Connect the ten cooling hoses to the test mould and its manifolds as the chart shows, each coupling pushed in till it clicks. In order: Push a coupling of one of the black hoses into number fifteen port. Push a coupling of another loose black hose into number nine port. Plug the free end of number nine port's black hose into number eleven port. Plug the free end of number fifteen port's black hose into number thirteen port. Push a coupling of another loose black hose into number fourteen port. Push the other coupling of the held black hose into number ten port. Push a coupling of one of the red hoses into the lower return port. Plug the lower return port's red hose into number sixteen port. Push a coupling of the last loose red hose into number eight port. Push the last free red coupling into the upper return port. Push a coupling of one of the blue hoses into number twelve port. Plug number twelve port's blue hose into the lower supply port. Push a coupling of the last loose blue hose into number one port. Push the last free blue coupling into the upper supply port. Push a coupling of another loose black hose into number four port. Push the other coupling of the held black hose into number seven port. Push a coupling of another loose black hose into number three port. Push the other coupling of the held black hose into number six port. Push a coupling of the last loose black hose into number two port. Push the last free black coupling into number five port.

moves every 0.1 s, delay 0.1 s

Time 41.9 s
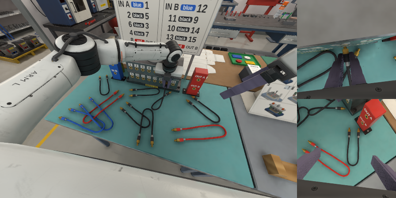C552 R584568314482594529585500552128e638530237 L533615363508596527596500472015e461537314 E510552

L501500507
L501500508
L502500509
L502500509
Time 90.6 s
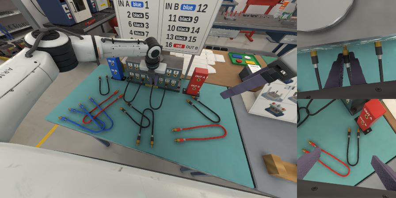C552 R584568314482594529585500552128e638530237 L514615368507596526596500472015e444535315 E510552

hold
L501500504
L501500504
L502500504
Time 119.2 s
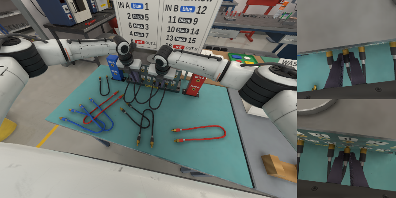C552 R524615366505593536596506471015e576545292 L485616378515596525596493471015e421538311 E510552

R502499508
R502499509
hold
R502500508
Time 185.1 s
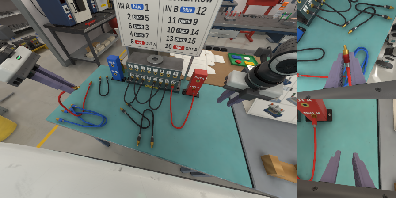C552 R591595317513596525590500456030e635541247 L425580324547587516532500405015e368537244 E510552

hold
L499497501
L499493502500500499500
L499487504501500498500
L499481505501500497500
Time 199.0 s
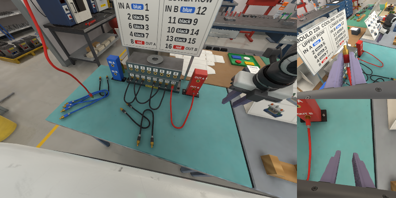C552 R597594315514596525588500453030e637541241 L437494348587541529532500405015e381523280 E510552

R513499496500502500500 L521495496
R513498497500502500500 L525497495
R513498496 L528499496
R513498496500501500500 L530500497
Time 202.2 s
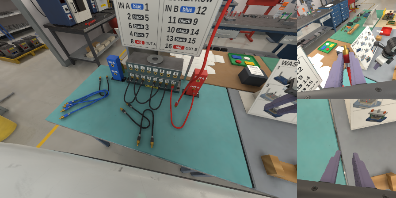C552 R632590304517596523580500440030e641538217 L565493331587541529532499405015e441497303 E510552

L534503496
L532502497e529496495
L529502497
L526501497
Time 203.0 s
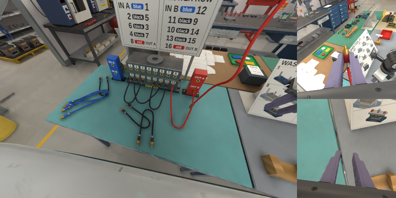C552 R632589303517596523580500440030e641538217 L590494328587541529532499405015e463496300 E510552

L511500499
L509500499
L505500499
L503499499
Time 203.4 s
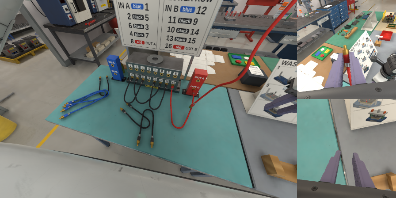C552 R632589304517596523580500440030e641538217 L594495327587541529532500405015e467496299 E510552

L501499500
hold
hold
hold
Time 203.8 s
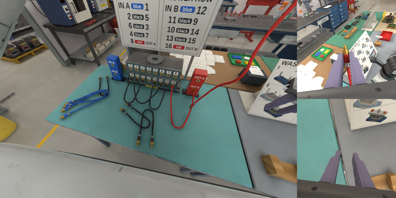C552 R632589304517596523580500440030e641538217 L595494327587540529532500405015e468496299 E510552

L500498500
L500497500e500496498
L500494499
L500492500
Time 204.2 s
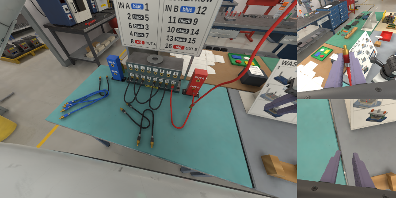C552 R632590304517596523580500440030e641538217 L595494327587541529532500405015e468495298 E510552

L501491500
L501491500
L502491499
L503492499
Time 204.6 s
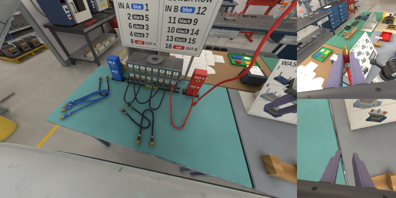C552 R632590303517596523580500440030e641538217 L595490327587541529532500405015e470494296 E510552

L505494499
L507496500
L508497500
L509499499
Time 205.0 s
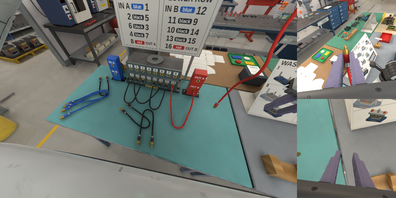C552 R632590303517596523580500440030e641538217 L598488327587541529532499405015e474494294 E510552

L510500499
L511501499
L507501500
hold
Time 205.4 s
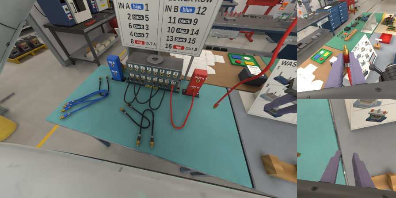C552 R632590303517596523580500440030e641538217 L602488327587541529532500405015e479495292 E510552

hold
hold
hold
hold
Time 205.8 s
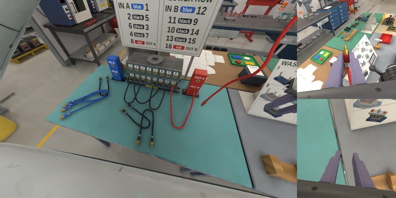C552 R632590304517596523580500440030e641538217 L602488327587540529532500405015e478495292 E510552

hold
hold
hold
hold
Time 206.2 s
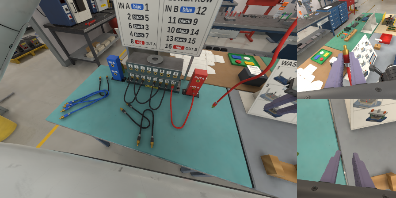C552 R632590304517596523580500440030e641538217 L602488327587540529532500405015e478495292 E510552

hold
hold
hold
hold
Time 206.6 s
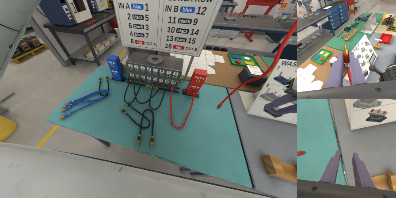C552 R632590303517596523580500440030e641538217 L602488327587540529532500405015e478495292 E510552

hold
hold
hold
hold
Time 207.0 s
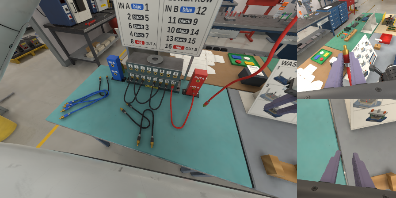C552 R632590303517596523580500440030e641538217 L602488327587540529532500405015e478495292 E510552

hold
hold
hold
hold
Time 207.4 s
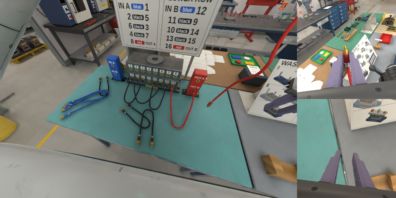C552 R632590303517596523580500440030e641538217 L602488327587540529532500405015e478495292 E510552

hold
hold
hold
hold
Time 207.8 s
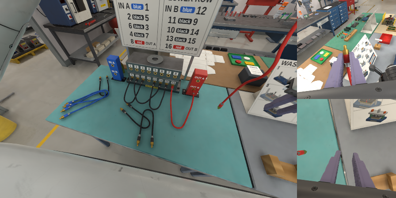C552 R632590303517596523580500440030e641538217 L602488327587540529532500405015e478495292 E510552

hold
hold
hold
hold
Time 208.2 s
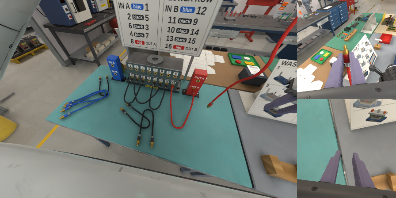C552 R632590303517596523580500440030e641538217 L602488327587540529532500405015e478495292 E510552

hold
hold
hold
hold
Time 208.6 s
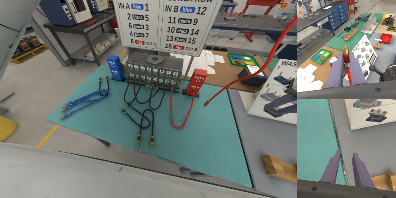C552 R632590304517596523580500440030e641538217 L602488327587540529532500405015e478495292 E510552

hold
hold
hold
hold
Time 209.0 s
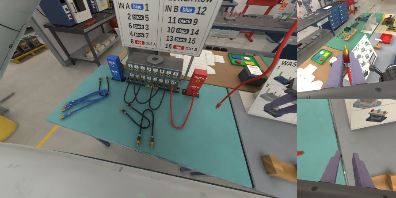C552 R632590304517596523580500440030e641538217 L602488327587540529532500405015e478495292 E510552

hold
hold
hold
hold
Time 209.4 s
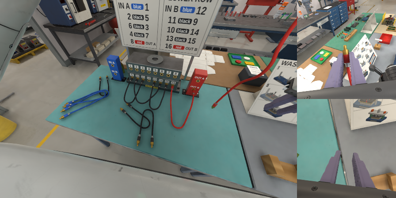C552 R632590303517596523580500440030e641538217 L602488327587540529532500405015e478495292 E510552

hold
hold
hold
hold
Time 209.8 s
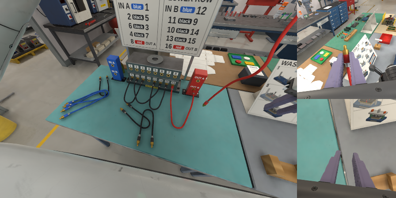C552 R632590303517596523580500440030e641538217 L602488327587540529532500405015e478495292 E510552

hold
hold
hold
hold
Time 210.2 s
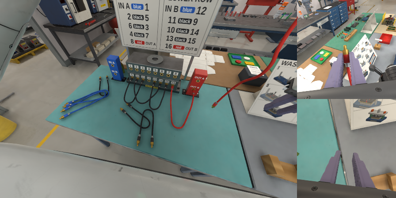C552 R632590303517596523580500440030e641538217 L602488327587540529532500405015e478495292 E510552

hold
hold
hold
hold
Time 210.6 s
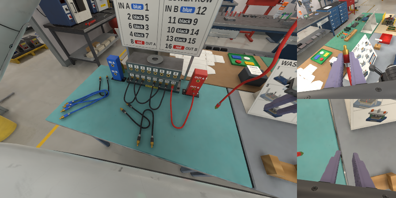C552 R632590303517596523580500440030e641538217 L602488327587540529532500405015e478495292 E510552

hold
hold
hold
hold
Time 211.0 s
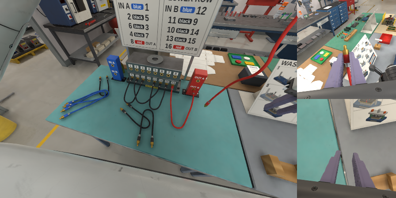C552 R632590303517596523580500440030e641538217 L602488327587540529532500405015e478495292 E510552

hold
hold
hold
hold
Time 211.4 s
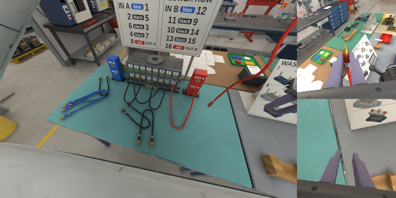C552 R632590303517596523580500440030e641538217 L602488327587540529532500405015e478495292 E510552

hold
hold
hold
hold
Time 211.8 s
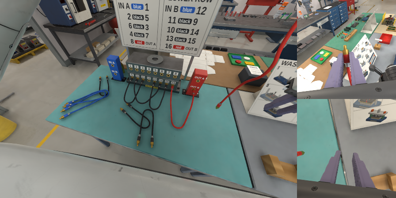C552 R632590303517596523580500440030e641538217 L602488327587540529532500405015e478495292 E510552

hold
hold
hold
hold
